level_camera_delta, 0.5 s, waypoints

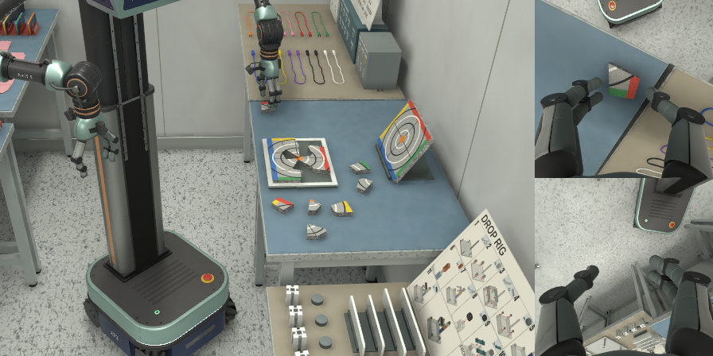R -396 946 1344, 2 100 2, 54 -2 84, 70, tips 0 -44 146, 12 43 147, -12 43 147. L 40 1066 1929, 1 100 -1, -43 2 90, 60, tips 0 39 146, 12 -38 147, -12 -38 147. Base. Camera 1111, 2 59 81, 100 -4 0

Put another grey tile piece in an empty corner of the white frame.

R500500500500500500501t500500500i500500500m500500500 L499521500500500500501t500499500m500500500 B500500500
